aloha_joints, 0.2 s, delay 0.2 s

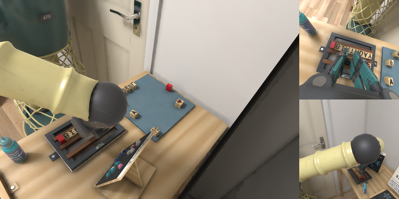R joints 118 35 44 93 -42 -85 41, 692 -217 80, -53 5 -85, 10 100 0, 17. Torso joints 555. Camera 1003 -378 536, -37 60 -71, 79 61 10
[2.061, 0.602, 0.765, 1.616, -0.734, -1.486, 0.718, 0.15, 0.555]

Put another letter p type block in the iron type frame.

[2.049, 0.599, 0.754, 1.622, -0.749, -1.457, 0.710, 0.08, 0.555]
